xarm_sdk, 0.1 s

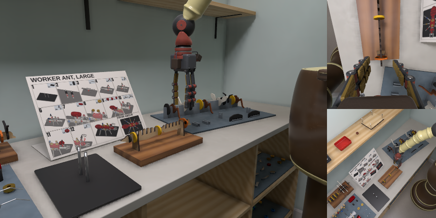R 381 445 161, 1 0 -100, 94 34 0, 60. Base. Camera -431 849 338, 90 -36 -23, -37 -93 0
arm.set_servo_cartesian([381.0, 444.7, 160.6, 179.7, 0.2, 110.0])
arm.set_gripper_position(386)
base.move(0.0, 0.0, 0.0)

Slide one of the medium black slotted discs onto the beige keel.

arm.set_servo_cartesian([395.6, 435.2, 187.6, 179.8, 0.2, 109.8])
base.move(0.0, 0.1, 0.0)
